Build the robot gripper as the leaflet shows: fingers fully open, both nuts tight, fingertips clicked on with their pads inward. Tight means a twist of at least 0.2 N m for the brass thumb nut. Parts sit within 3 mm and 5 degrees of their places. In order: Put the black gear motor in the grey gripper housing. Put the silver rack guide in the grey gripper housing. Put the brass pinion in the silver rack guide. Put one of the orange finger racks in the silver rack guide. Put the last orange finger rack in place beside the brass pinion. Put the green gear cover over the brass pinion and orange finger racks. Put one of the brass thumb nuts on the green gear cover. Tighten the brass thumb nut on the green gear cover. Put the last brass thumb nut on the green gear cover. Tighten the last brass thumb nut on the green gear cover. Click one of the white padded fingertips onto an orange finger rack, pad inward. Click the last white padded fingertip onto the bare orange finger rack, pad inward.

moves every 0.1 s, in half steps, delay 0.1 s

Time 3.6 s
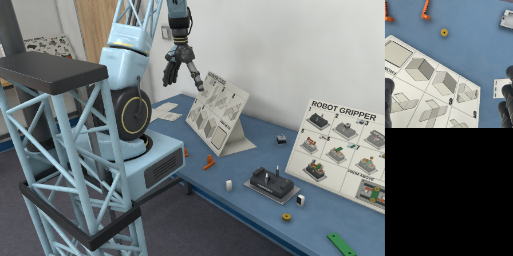C526 R484608584500600500423500564152t500408676i530590678m500590678r470590678e480469492

hold
Ri500503499r500503499
Ri500513494r500513494
Ri500520490r500520490
Ri500528482r500528482
Ri500522485r500522485
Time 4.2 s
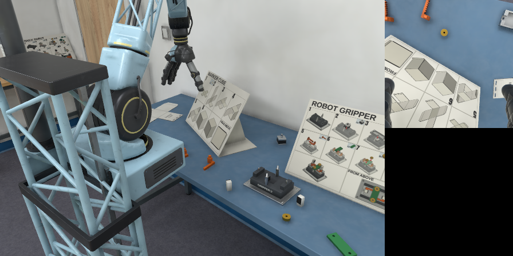C526 R484608584500600500423500564152t500408676i530605672m500590678r470605672e480469492

Ri500515489r500515489
Ri500508494r500508494
hold
hold
B495500500
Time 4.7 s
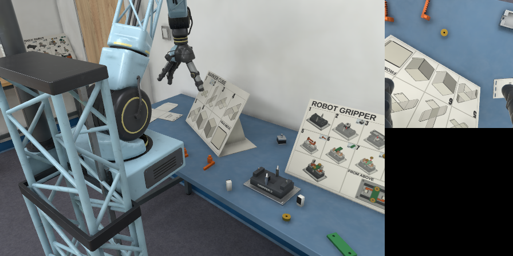C526 R484608584500600500423500564152t500407676i530624657m500590678r470624657e480469492

B482500500
B467500500
B458500500
B461500500
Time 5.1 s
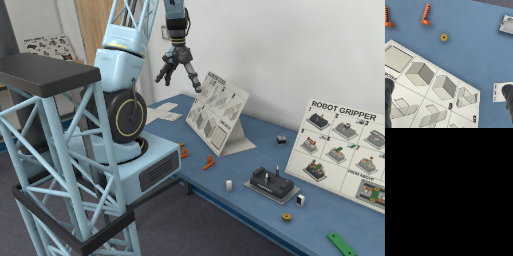C526 R479608579500600500423500564152t500407676i530624658m500590678r470624658e476469487

B474500500
hold
hold
hold
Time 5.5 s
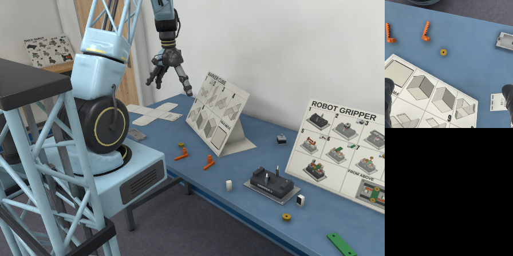C526 R472608570500600500423500564152t500407676i530624658m500590678r470624658e469469478

hold
hold
hold
R510488501t500501500m500499500
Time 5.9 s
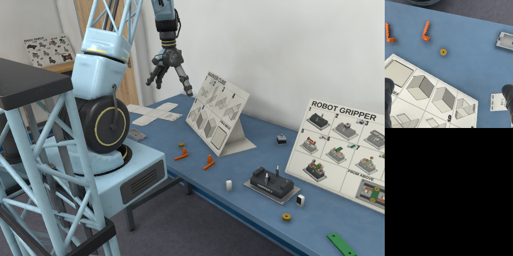C526 R472608570500600500423500564152t500407676i530624658m500590678r470624658e469469478

R524476502t500505500m500495500
R548476504t500508500m500492500
R572484506500502500500t500510500m500490500
R596488507t500510499m500490499
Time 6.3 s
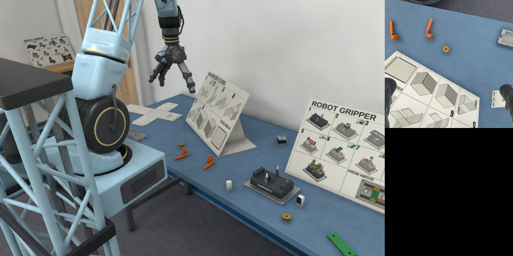C526 R477604571500600500423500564150t500412676i530624658m500585679r470624658e470469476

R608490506500504500500t500509499m500490499
R616492507t500508500m500490500
R616494507t500506500m500489500
R616494507500502500500t500506500m500489500
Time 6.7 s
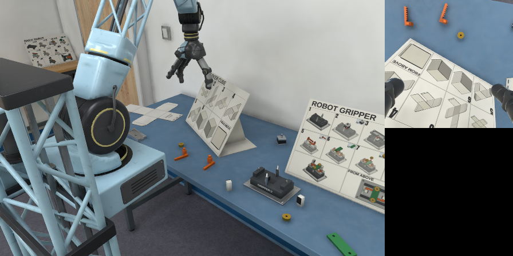C526 R498602572500600500425500566126t500423676i530624658m500572678r470624658e478472476

R616492507500504500500t500507500m500488500
R614494509500504498500t500508500m500488500
R610498507500504498500t500508499m500488500
R610500505t500508500m500488500
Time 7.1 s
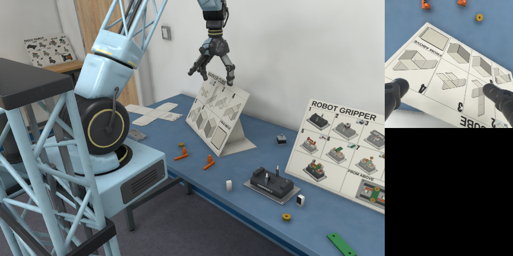C526 R522601574499600500426500567105t500430676i530624658m500559678r470624658e489478477

R616500503500504498500t500509500m500488500
R616500505t500509500m500488500
R614502507t500510500m500488500
R612514505t500510500m500495500
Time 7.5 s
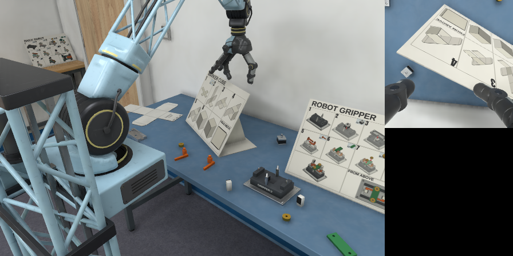C526 R545601575500600499428500569082t500439676i530624658m500545678r470624658e499486480

R610532499t500509500m500495500
R603554494502494500500t500510500m500496500
R591570491502484498500t500510500
R573588484502474498500t500512500
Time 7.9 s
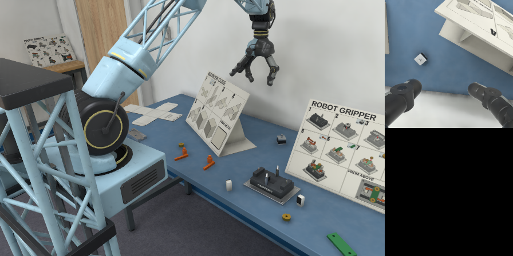C526 R568607575499600499427500568065t500449676i530624658m500538678r470624658e511498483

R556598478500466498500t500502499m500495499
R544602473500458498500t500511498i500498501m500481495r500498501
R538602473502454498500t500502500i500501499m500501500r500501499
R535600469502454498500t500505500m500504501
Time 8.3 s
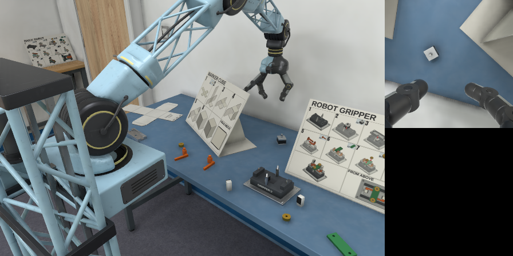C526 R581626571499600499413500549049t500458676i530623659m500531677r470623659e521511483

R533596468502458498500i500503497r500503497
R528586474500464498500i500504496r500504496
R522578480500470500500
R515564485500478500500m500501500
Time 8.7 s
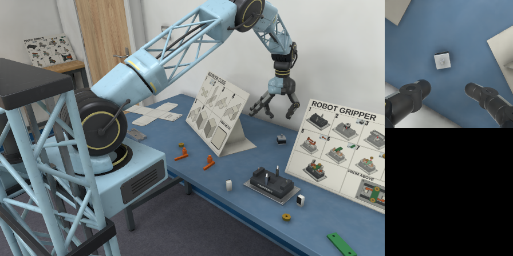C526 R588646565500600500402500520048t500462676i530621661m500534678r470621661e530522481

R511552489502484498500
R502536496502490498500
R498528498
hold
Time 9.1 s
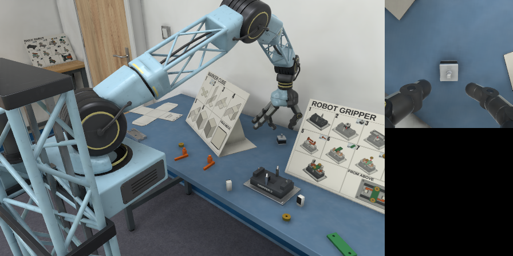C526 R590657562500600500400500507049t500462676i530621661m500535678r470621661e534529480

R500504498500500500500
hold
hold
R498516496500494500500
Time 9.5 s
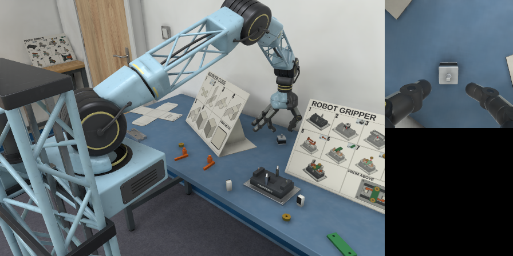C526 R590659562500600500400500507049t500462676i530621661m500535678r470621661e534530480

R495532490500488500500
R497540492500490500500
R502536500500496500500
R502530502
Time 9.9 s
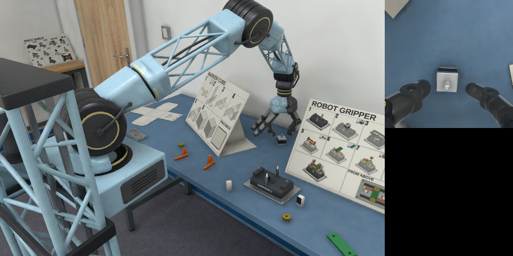C526 R590664561500600500400500501049t500462676i530621661m500535678r470621661e535532480

R500522500
R498512498
R498506498
hold
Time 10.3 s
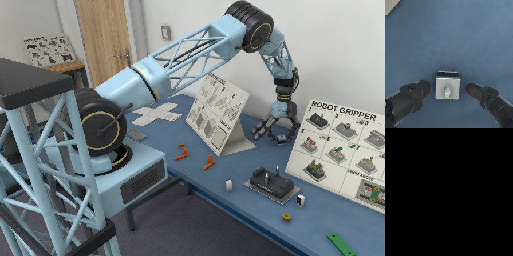C526 R590669561500600500400500501049t500462676i530621661m500535678r470621661e536536481

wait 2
Rt500503500i500504496m500497500r500504496
Rt500504500m500495500
Rt500504500
Rt500504500m500496500
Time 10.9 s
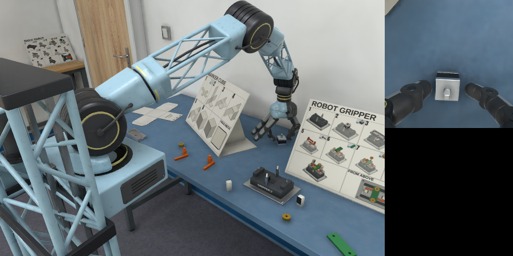C526 R590670561500600500400500501045t500464676i530620661m500533678r470620661e536536481

Rt500504500m500496500
Rt500504500m500496500
Rt500504500m500496500
Rt500499500m500496500
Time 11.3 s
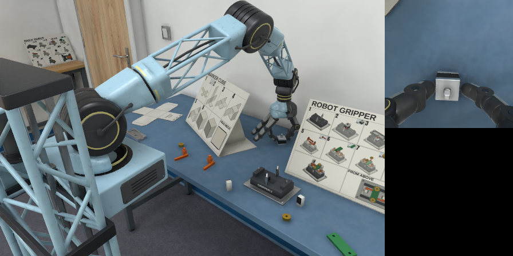C526 R590670561500600500400500501035t500469676i530620661m500527678r470620661e536536481

Rm500496500
Rt500501500m500499500
Rt500508498i500503498m500489496r500503498
Rt500516496i500499501m500479492r500499501
Rt500520493i500495504m500472488r500495504
Rt500519494i500491507r500491507
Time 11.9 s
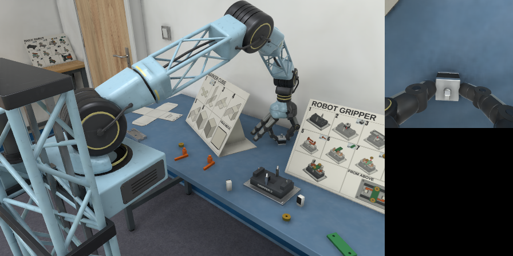C526 R590670561500600500400500501029t500471675i530621661m500523677r470621661e536536481

R500496500t500519494i500491507r500491507
R498492500i500492506r500492506
R498484500i500494504m500472489r500494504
R500474500
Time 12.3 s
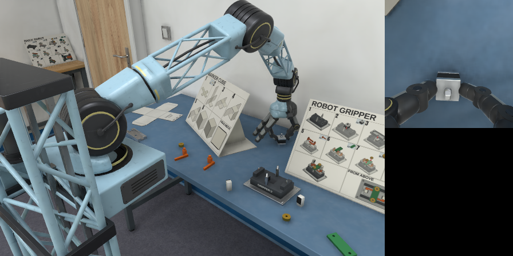C526 R589669561500600500400500501029t500472675i530611668m500523677r470611668e536535481

R502468502
R502466500i500497502r500497502
R500472500i500496502r500496502
hold
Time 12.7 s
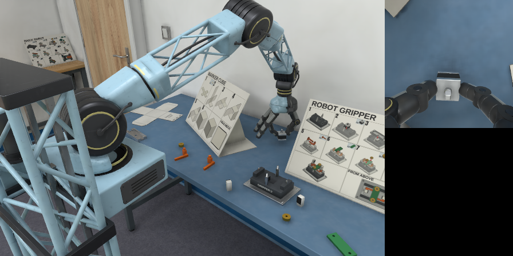C526 R590663561500600500400500501029t500472675i530607671m500524677r470607671e535532480

hold
Ri500497502r500497502
Ri500496502r500496502
R498490498
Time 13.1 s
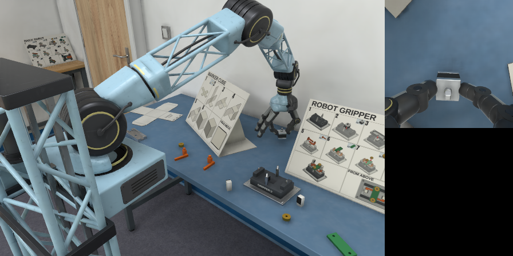C526 R590662561500600500400500501029t500472675i530603673m500524677r470603673e535531480

R498476496
R495454484500502500500i500498501r500498501
R489436467500504500500
R478428448500508500500
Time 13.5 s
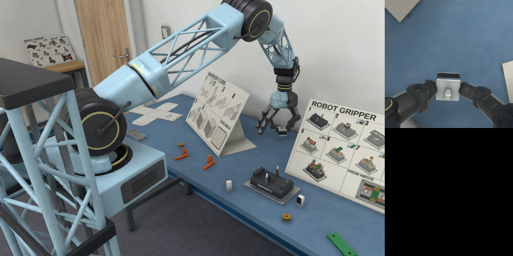C526 R589656559500600500400500502029t500472675i530599675m500524677r470599675e534527478

R467424435500514502500
R460426425500520502500
R450424420500530502500
R451434414500546502500
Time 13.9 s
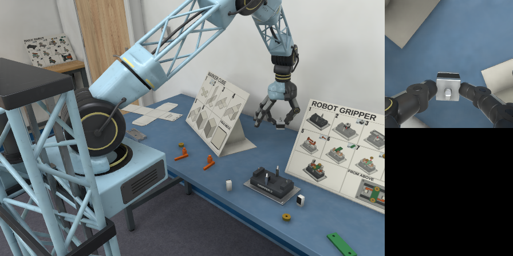C526 R582641545500600501401500513028t500472675i530598675m500524677r470598675e529508468

R457450408498566502500
R470478399498570504500
R478502394500558504500
R481518388500540502500
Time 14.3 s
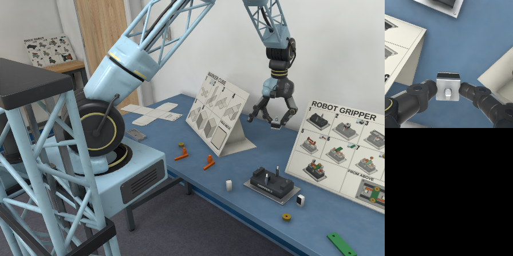C526 R574633526500600501416500554028t500472675i530598675m500524677r470598675e518490458

R473522386498524502500
R464524391498514502500
R462526395500512502500
R462532401500510502500
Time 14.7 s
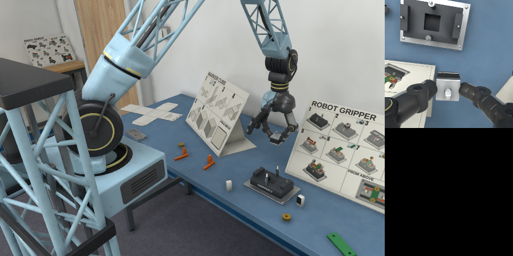C526 R568638503500600501426499567028t500472675i530598675m500524677r470598675e514482449

R463538405500510502500
R468548419500508500500
R479556440500506500500
R489558465
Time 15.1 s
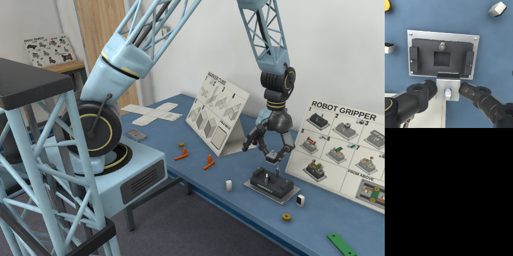C526 R561647485500600502431498572028t500472675i530598675m500524677r470598675e514480442

R497554482
R501542490
R500530494
R500518496
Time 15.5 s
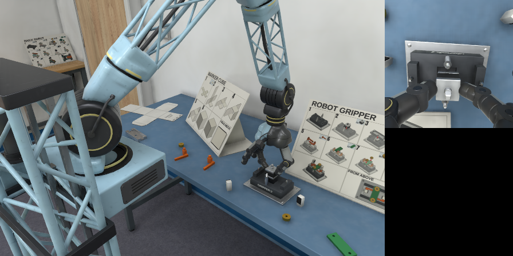C526 R560657481499600502431498573028t500472675i530598675m500524677r470598675e520485443

hold
hold
hold
hold
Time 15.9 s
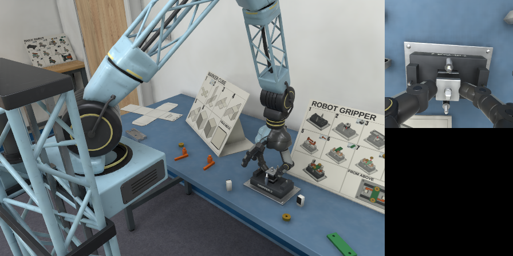C526 R560659481499600501431498573028t500472675i530598675m500524677r470598675e521487444

R500504500500502500500
R500506500
R500506500
R500504500
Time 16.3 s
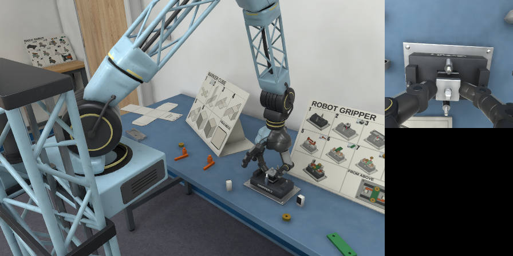C526 R560660481499600501432498573028t500472675i530598675m500524677r470598675e521488444

R498504500
R498506500
R498506500
R500506498
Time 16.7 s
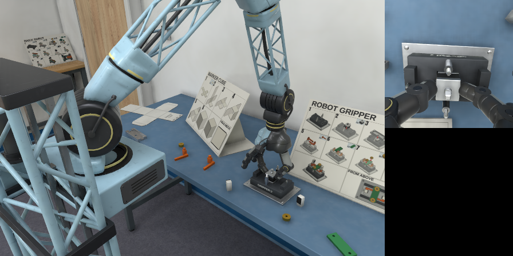C526 R560661481499600501432498573028t500472675i530598675m500523677r470598675e522488445

hold
hold
hold
R500498500
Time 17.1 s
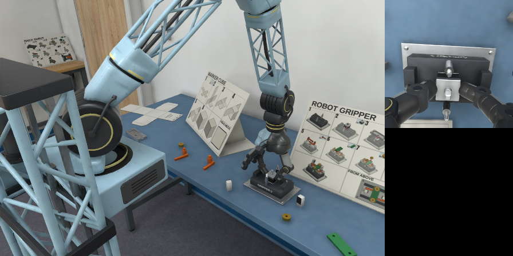C526 R560662481499600501432498573028t500472675i530598675m500524677r470598675e522489445

hold
R500502500
R500504500
R500508500
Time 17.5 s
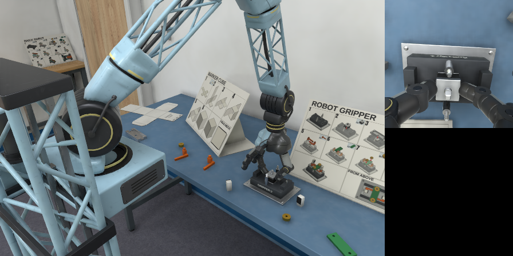C526 R560662481499600501432498573028t500472675i530598675m500524677r470598675e522489445

R500510500
R500508500
R502504502
hold
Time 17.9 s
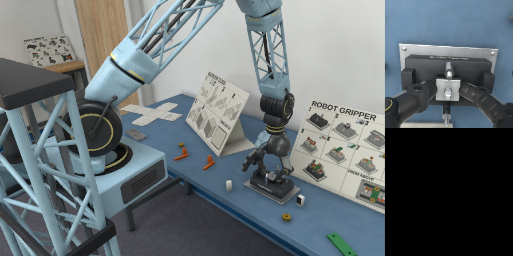C526 R560664481499600501432498573028t500472675i530598675m500524677r470598675e524490446

hold
hold
R498500500t500509497m500485495
R498502500t500499500m500499500
Rm500501500
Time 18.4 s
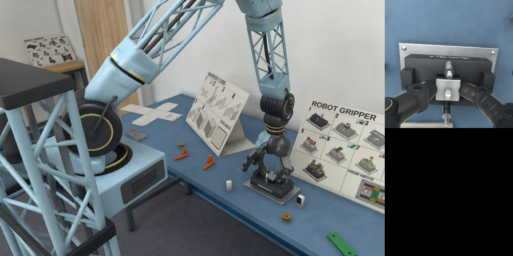C526 R560664481499600501432498573029t500472675i530598675m500524678r470598675e524491446

Rt500499500
Rt500499500m500500499
Rt500498500m500500499
R498498500t500496500m500503499
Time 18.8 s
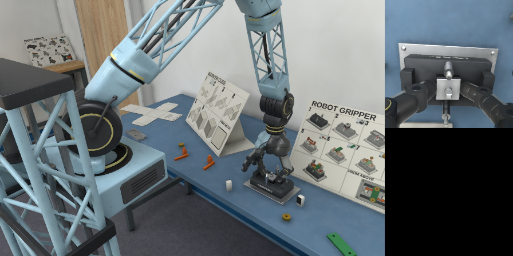C526 R560664481499600501432499573032t500470675i530598675m500526678r470598675e524491447

R498492500t500495500m500503500
R500482500
R502474500t500499500i500502499m500503500r500502499
R502466500t500501500i500514492m500503500r500514492
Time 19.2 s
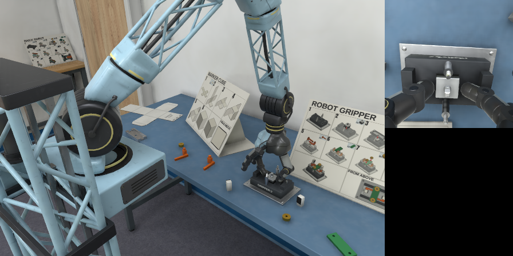C526 R560663481499600501432498573039t500466675i530598675m500528677r470598675e523489446

R500464500i500516490r500516490
R498464500i500515490m500501501r500516490
R498470498i500513491r500513491
R498482498t500500501i500512491r500511491
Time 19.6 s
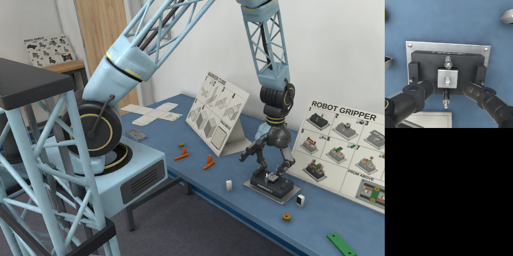C526 R560656481499600502432498573041t500467675i530612667m500531678r470612667e519485443

Ri500509493
R500500502
Ri500502498r500503497
Rm500501500r500505496
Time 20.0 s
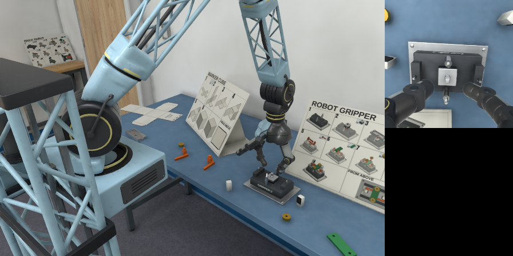C526 R560653481499600501432498573041t500467676i530624658m500531678r470619662e518483442

Rt500492503m500509502
Rt500472506i500502498m500528505
Rt500453503m500547502r500504496
Rt500449498m500548498r500503497
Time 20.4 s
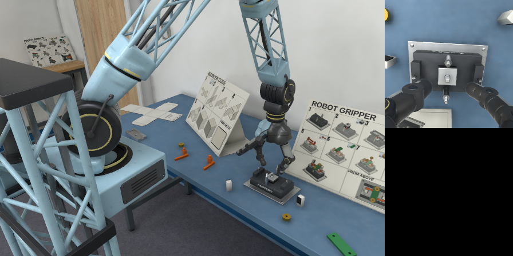C526 R560653481499600501432498573057t500460679i530623659m500540681r470622660e518483442

Rt500462495m500535495r500503497
Rt500480495r500505496
Rt500491496m500507498
Rr500503497
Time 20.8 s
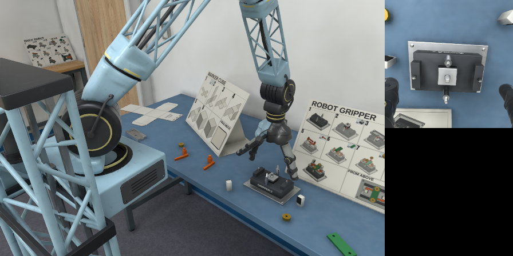C526 R560653481499600501432498573152t500411678i530623659m500588679r470622659e518483442

R498498500t500499499i500502498m500499500
R491492507t500503499m500496499
R481484517t500504500m500496500
R461484533t500504500m500496500
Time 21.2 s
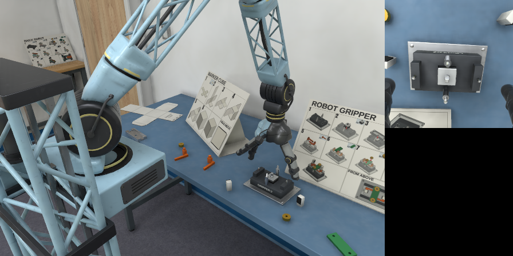C526 R559653481499600501432498573152t500409676i530622659m500588679r470625657e517483442

R444488548500498500500t500502501m500496502r500499501
R427494562500496500500t500508503i500499500m500486504r500494505
R414498572500496500500t500500499i500503497m500501500r500500501
R408502577498496500500t500504501i500502498m500493501r500498502
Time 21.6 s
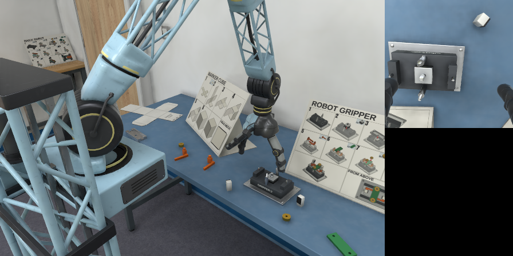C526 R549650490499600502431498572145t500414677i530621660m500582680r470624658e511480448

R410504579t500509502i500501499m500487502r500494505
R410506579500498500500t500499499i500505495m500503499r500502499
R408506577t500497498i500503497m500508497
R406506577500496502500i500503497
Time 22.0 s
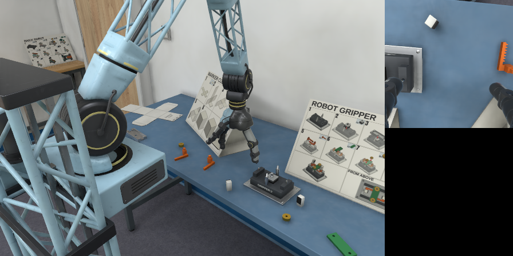C526 R530651507500600501430499571128t500420679i530618663m500572682r470619661e502478463

R408508577
R410512575500496500500
R410514573i500505496m500501500
R408512573t500499500
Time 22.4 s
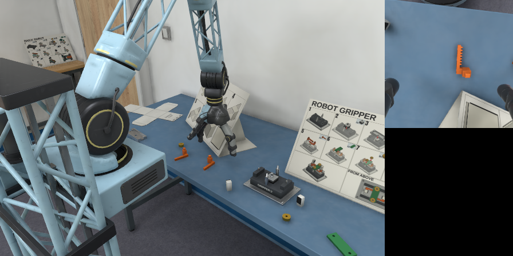C526 R511653523500600500428499570145t500415676i530616665m500583678r470624657e492479476

R408510571502498500500
R412506573502496500500i500505496
R414504576500496500500i500505496
R414506577
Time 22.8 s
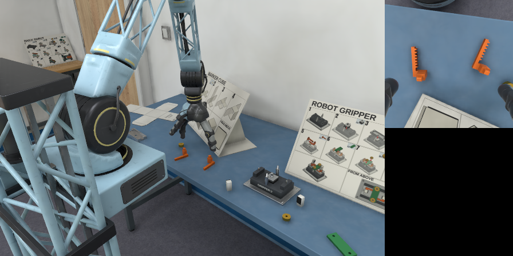C526 R492655538500600501427499569147t500414676i530621661m500584678r470624657e481481489

R410508575500498502500
R408510571500496502500
R408508569
R406510567e434520545
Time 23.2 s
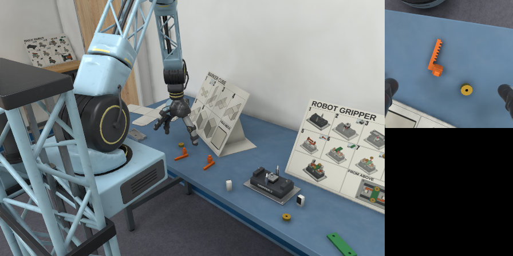C526 R474657554499600500426500567147t500414676i530625657m500584678r470624657e471485499

R406512567502498500500e432522545
R406508569502496500500e439524541
R406504571e445524538
R408502573500496500500e447528536
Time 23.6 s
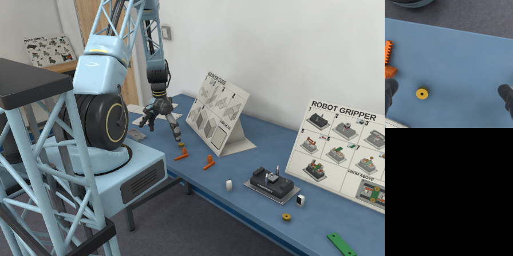C526 R455659568500600500425500566147t500414676i530625657m500584678r470624657e457490509

R410504575
R412508575
R414512570502498500500
R423512562
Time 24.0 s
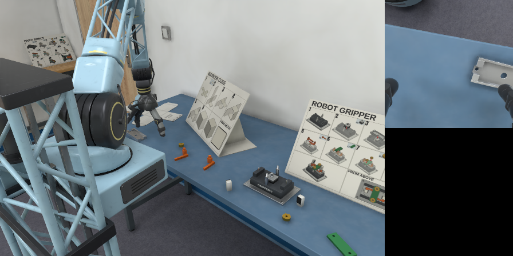C526 R436660583500600499424500565147t500414676i530625657m500584678r470624657e446497517

R435510555502498500500
R448506546502498500500
R459506537
R470508526
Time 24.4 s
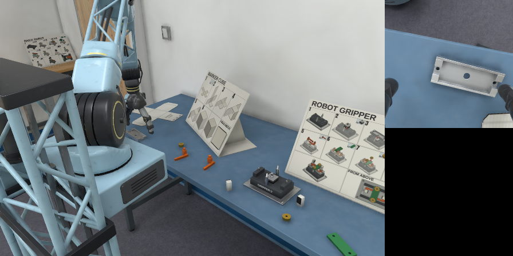C526 R422662595500600499423500564147t500414676i530625657m500584678r470624657e438504523

R479508516500498500500
R489504509
hold
hold
